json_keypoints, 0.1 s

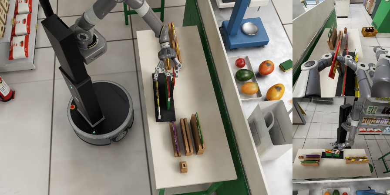R 307 -542 268, -40 -77 -51, -86 50 -9, 0, tips 0 -27 175, 30 103 172, 0 -6 165, -30 103 172. Base. Camera -464 -1206 1798, 31 37 -87, 75 -66 -1
{"arm": {"points": [354.1, -449.9, 328.4, 315.3, -546.9, 268.7, 298.1, -536.9, 266.9], "thumb": [0.0, -27.1, 174.9], "index": [30.3, 103.0, 172.0], "middle": [0.0, -5.7, 164.8], "ring": [-30.3, 103.0, 172.0]}, "base": [0.0, 0.0, 0.000]}

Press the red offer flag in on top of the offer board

{"arm": {"points": [353.9, -449.8, 323.8, 315.1, -546.8, 263.9, 297.9, -536.7, 262.1], "thumb": [0.0, -9.7, 168.2], "index": [30.3, 103.2, 172.0], "middle": [0.0, -19.0, 156.5], "ring": [-30.3, 103.2, 172.0]}}
